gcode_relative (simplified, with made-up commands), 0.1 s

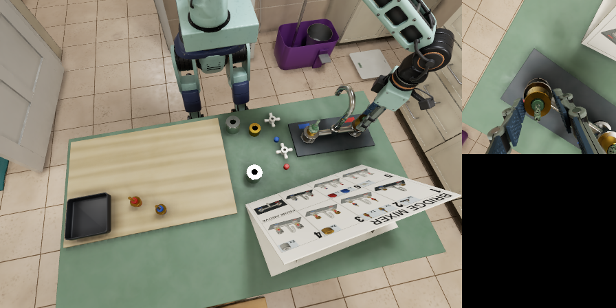R 489 433 973, 0 0 -100, 74 -68 0, 48. Base. Camera 804 -84 1639, -39 8 -92, 20 98 1

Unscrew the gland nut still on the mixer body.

G91 G1 X0.0 Y0.0 Z0.0 A0.0 B0.0 C-12.7 S48.4
